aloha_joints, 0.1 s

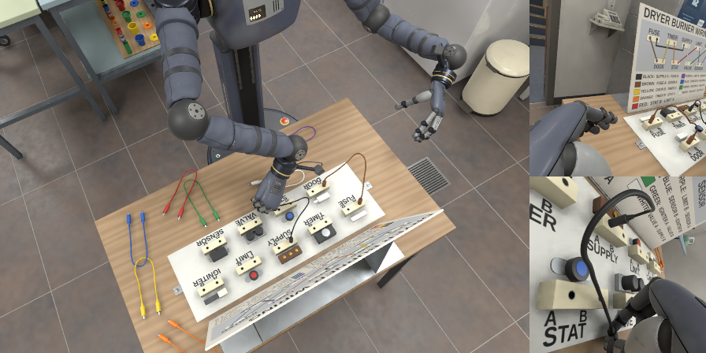R joints 84 25 -124 92 56 -94 108, 500 -250 22, -31 -39 -87, 78 -63 0, 0, tips 15 36 125, 16 58 126, 6 44 65, -10 41 57, -21 41 52. L joints 17 31 2 88 88 -74 -1, 539 236 139, -15 -79 -59, -96 25 -9, 96, tips 15 12 123, 21 -106 124, 4 -106 125, -13 -107 122, -28 -104 102. Torso joints 768. Camera 941 -442 1131, -42 20 -89, 51 86 -4
[0.291, 0.546, 0.043, 1.533, 1.533, -1.289, -0.019, 1.00, 0.015, 0.012, 0.123, 0.021, -0.106, 0.124, 0.004, -0.106, 0.125, -0.013, -0.107, 0.122, -0.028, -0.104, 0.102, 1.460, 0.433, -2.162, 1.602, 0.982, -1.636, 1.888, 0.00, 0.015, 0.036, 0.125, 0.016, 0.058, 0.126, 0.006, 0.044, 0.065, -0.010, 0.041, 0.057, -0.021, 0.041, 0.052, 0.768]

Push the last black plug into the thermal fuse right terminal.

[0.296, 0.551, 0.044, 1.543, 1.534, -1.293, -0.005, 1.00, 0.015, 0.012, 0.123, 0.021, -0.106, 0.124, 0.004, -0.106, 0.125, -0.013, -0.107, 0.122, -0.028, -0.104, 0.102, 1.509, 0.437, -2.178, 1.636, 1.019, -1.639, 1.890, 0.00, 0.016, 0.042, 0.123, 0.017, 0.050, 0.124, 0.006, 0.044, 0.064, -0.011, 0.042, 0.056, -0.021, 0.041, 0.052, 0.762]
